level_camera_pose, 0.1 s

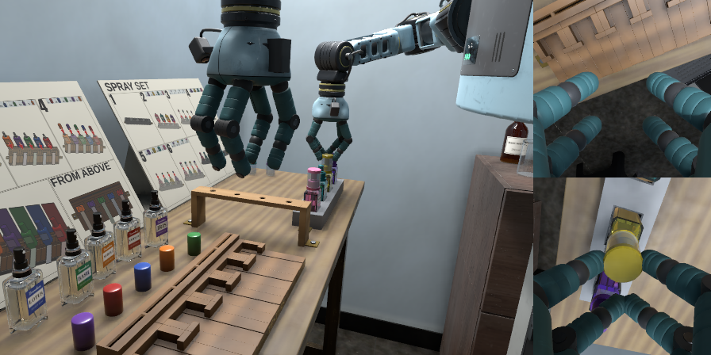R 151 189 914, 0 100 0, -100 0 4, 20, tips 19 -17 130, 19 19 130, -19 7 130, -19 -3 130. L -18 95 423, 0 100 0, 67 0 74, 32, tips 19 24 131, 19 -24 131, -19 -24 131, -19 24 131. Base. Camera 301, 1 27 96, 100 -4 0
R538547479500600500400500504020t500500500i500500500m500500500r500500500 L496524356500600500567500574032t500500500i500500500m500500500r500500500 B500500500

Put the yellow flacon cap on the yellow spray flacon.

R538548479500600500400500504005t500519491i500469484m500475483r500526482 Lr500499500
